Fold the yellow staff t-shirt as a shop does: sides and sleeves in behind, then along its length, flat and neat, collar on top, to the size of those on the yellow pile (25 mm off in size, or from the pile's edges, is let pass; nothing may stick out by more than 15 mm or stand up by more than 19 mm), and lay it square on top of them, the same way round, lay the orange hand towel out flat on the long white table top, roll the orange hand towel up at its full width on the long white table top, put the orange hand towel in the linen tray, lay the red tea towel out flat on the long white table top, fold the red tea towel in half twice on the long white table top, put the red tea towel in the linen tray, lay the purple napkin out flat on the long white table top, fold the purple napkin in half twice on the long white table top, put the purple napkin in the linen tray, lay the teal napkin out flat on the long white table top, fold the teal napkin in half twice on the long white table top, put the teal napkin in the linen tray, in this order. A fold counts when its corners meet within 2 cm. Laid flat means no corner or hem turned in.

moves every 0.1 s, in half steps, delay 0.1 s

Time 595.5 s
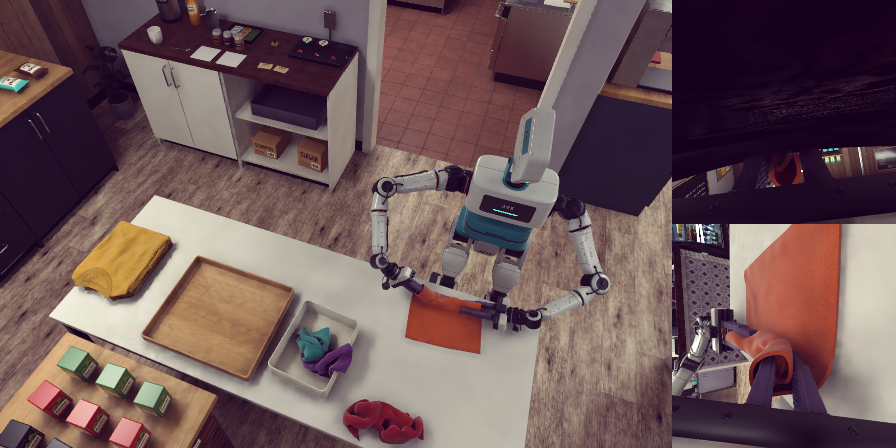C550 R598925499578555469451583526020e551848583 L633926488410526536463499407027e759897498

L500500500500500500490
L500500500500500500490
L500502500502500500490
L500502500502500500490
hold
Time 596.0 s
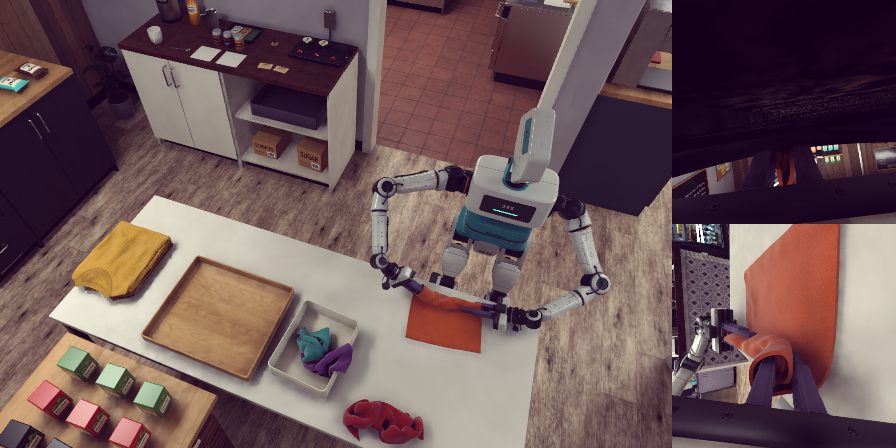C550 R598925499578555469451583526020e551848583 L633926488410526536463499407019e759897498

hold
L500500500500500500490
hold
hold
L500502500
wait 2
L510500494
R498500500 L520498490
L524496486
R498498502 L522496486
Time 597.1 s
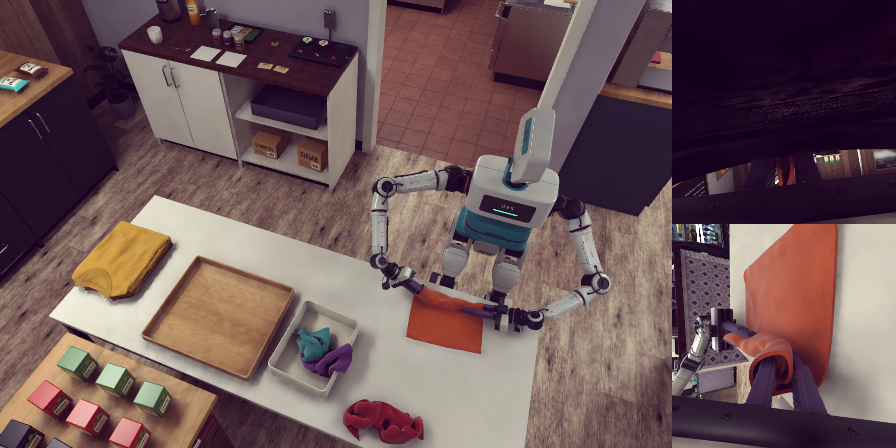C550 R598925499578555469451583526020e551848583 L635926487410525536463499407018e762897499

R496498502 L526498486
R492498502 L530500486
R492498502 L532500485
R492498502 L532498483
L530500486
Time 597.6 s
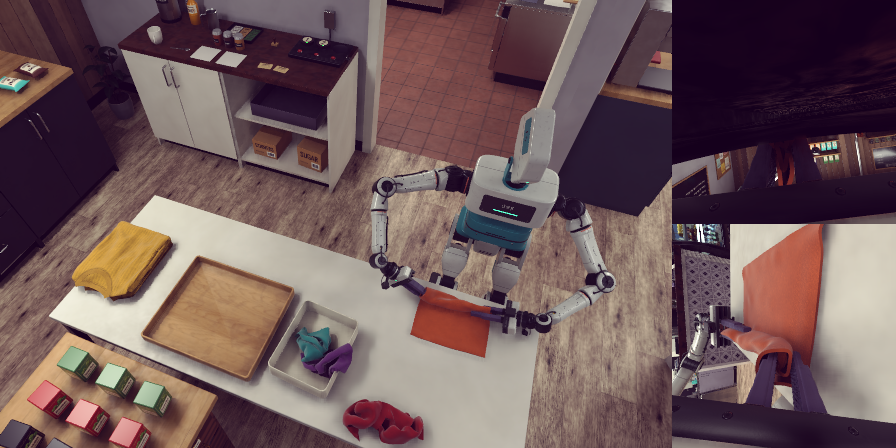C550 R597924499578555469451583526019e551848584 L643926483410525536463499407018e766895500

R496498502 L530502486
R496498502 L530500486
R496498502 L528500488
R496498502 L528500486
R496496502 L528500486
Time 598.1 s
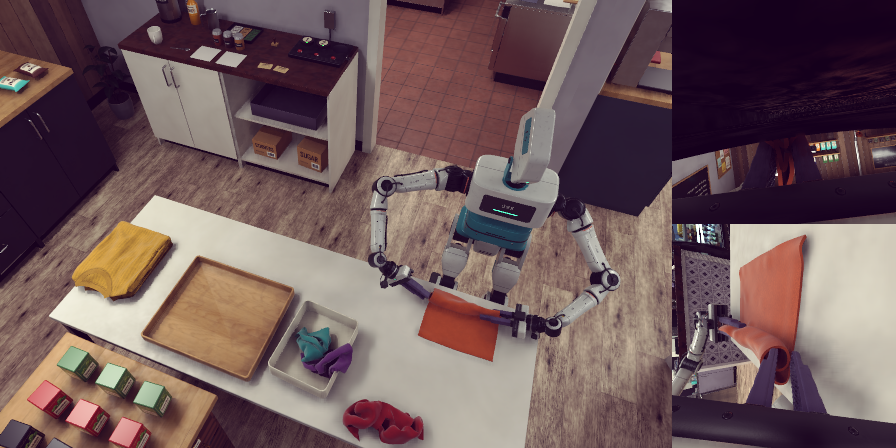C550 R596924500578555469451583526019e551848584 L650926479410525536463499407018e770894501

R498498502 L528500486
R498498502 L526500488
L516500492
hold
hold
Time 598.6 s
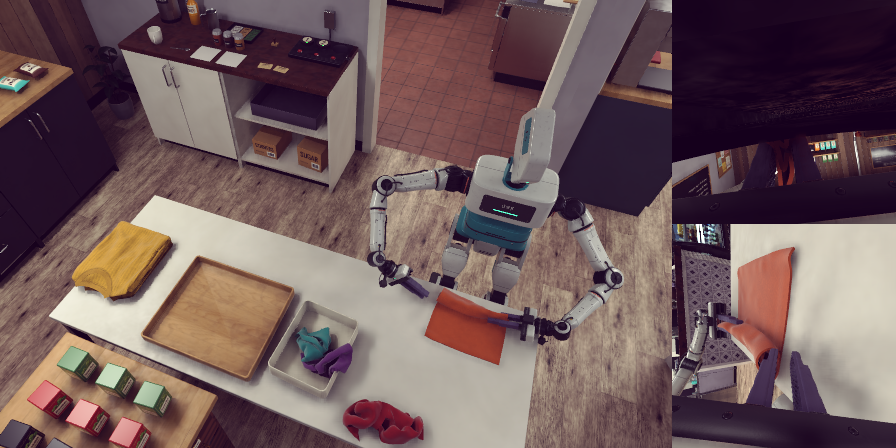C550 R595923500578555469451583526019e551847585 L656926476410525536463499407018e772893502

hold
R498484502496498500500
R496468502494496502500
R496460502494496504500
R498464502492494504505
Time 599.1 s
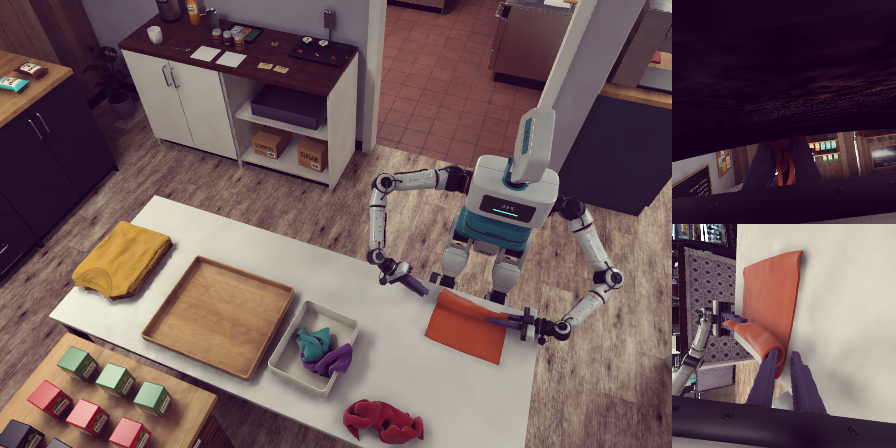C550 R595917501577555469449583522019e550845587 L656926476410525536463499407018e772893501

R502476500484490504500
R504488498478486506500
R506494500476484508500
R508496500474482508506
R508496500474484508500
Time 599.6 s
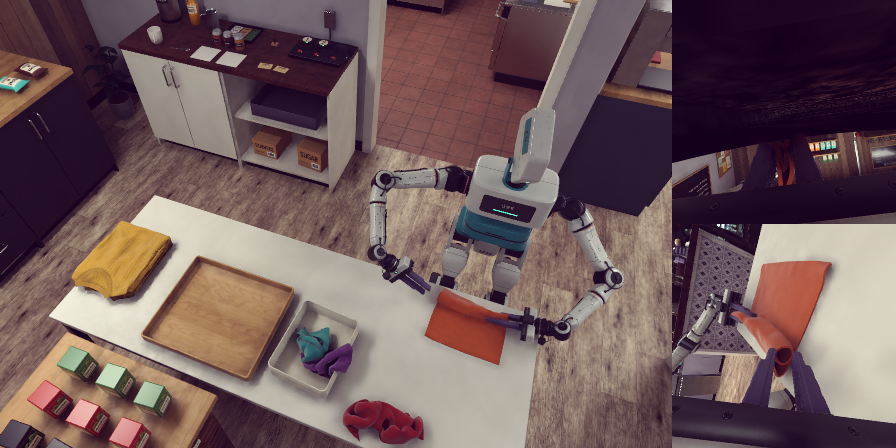C550 R596914501578554468442582499025e550846590 L656926476410525536463499407018e772893501

R506496498474484508500
R506496498474484508500
R506496498474484510505
R506494500474484510500
R508494500474484508500
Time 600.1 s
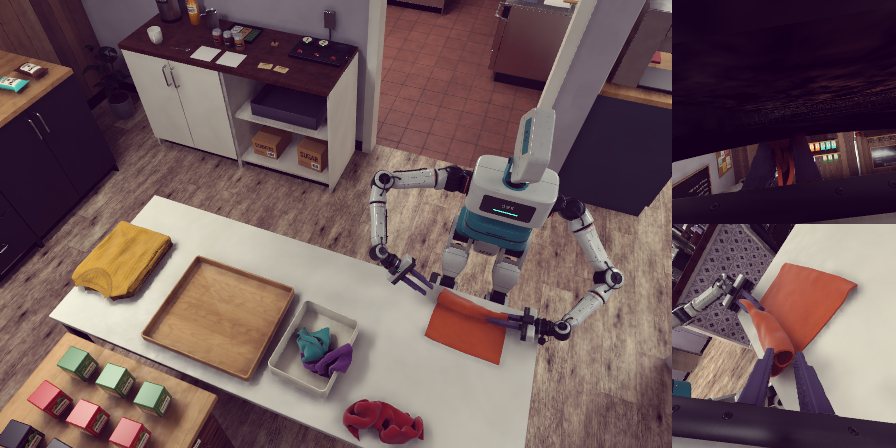C550 R598912500578553467438572470030e550847591 L656926476410525536463499407018e772893501

R508496500474482508500
R508498498472482510505
R508498498470482512500
R510498500468482513500
R510498500470482512500
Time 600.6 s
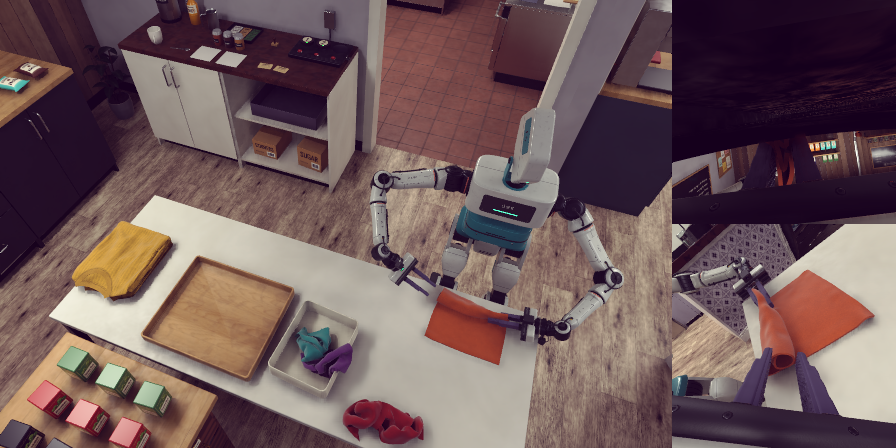C550 R600912500578552466439553441035e549849593 L656926476410525536463499407018e772893501

R508498498470482510505
R508498498470482510500
R508498498470482512503
R510498498470482512500
R510498498470482512500
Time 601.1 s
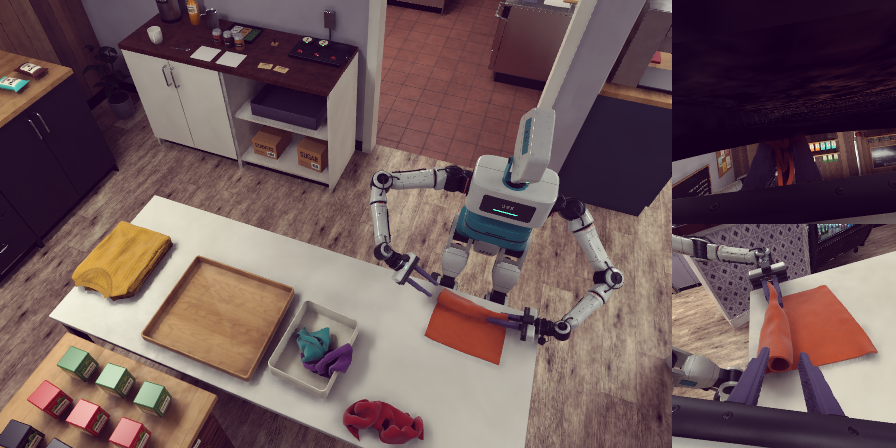C550 R602911500578551465447526420043e549851594 L656926476410525536463499407018e772893501

R508498498470482512500
R508498498470482510505
R508498500470482510500
R508498500468482513503
R508498500468482513500
